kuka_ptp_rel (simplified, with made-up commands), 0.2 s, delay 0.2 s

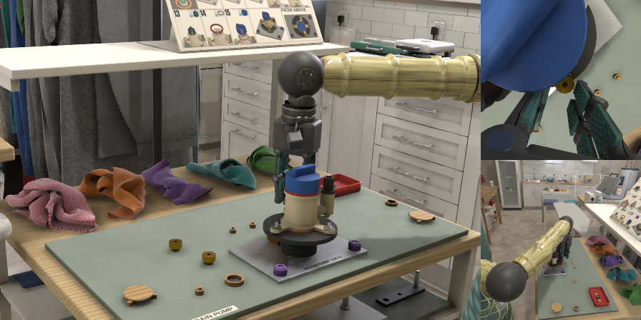R joints 127 55 67 110 -68 -91 -56, 666 -273 107, 0 0 -100, 95 31 0, 31. Torso joints 405. Camera -42 660 533, 64 -71 -30, -73 -68 3

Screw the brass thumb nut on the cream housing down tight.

PTP_REL {A1 -1.63, A2 -0.54, A3 1.96, A4 -0.76, A5 -0.34, A6 -0.82, A7 -21.92}
GRIP(31.6)
SET_torso({t1 -1.1})
